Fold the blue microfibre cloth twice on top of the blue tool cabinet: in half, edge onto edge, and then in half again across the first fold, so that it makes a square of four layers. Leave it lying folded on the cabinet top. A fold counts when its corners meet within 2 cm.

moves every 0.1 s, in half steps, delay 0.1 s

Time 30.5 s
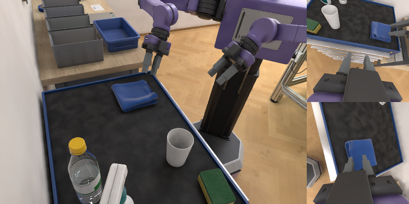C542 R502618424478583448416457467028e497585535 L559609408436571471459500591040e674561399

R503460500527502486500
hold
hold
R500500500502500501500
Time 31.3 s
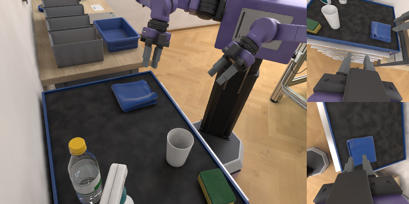C542 R502612424483591462413468462028e494577526 L559609408436571471459500591040e674561399

hold
hold
hold
hold
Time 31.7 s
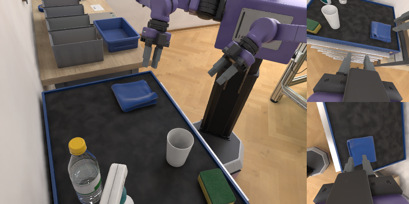C542 R502612424483591461413468462028e494577526 L559609408436571471459500591040e674561399

hold
hold
hold
hold
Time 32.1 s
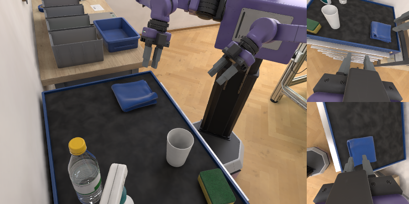C542 R502612424483591462413468462028e494577526 L559609408436571471459500591040e674561399

done
